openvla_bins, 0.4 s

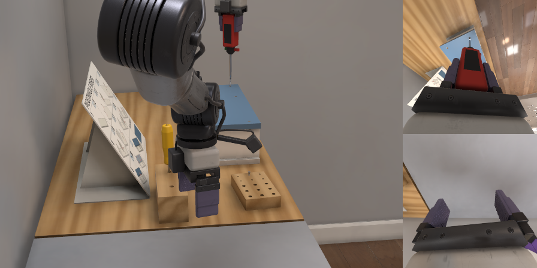R -6 110 1058, 2 93 36, 31 33 -89, 94. L 97 -352 1960, 2 93 36, 88 16 -45, 42. Base. Camera 1477, -1 -93 -36

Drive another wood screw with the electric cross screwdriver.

128 128 128 128 128 128 255 128 137 131 128 128 128 87 128 128 128
